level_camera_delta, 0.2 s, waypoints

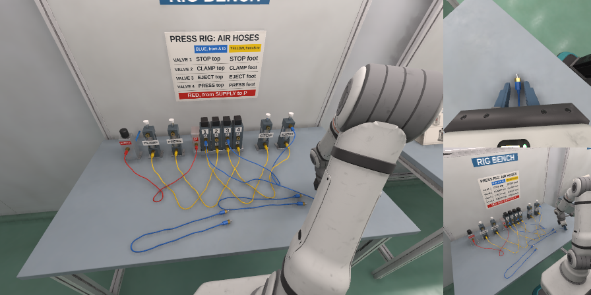R 415 612 392, 35 91 -24, -57 0 -82, 28. Base. Head -6 40. Camera 1431, 0 64 77, 100 0 0

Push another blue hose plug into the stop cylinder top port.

R501504499 B500500500 E500500
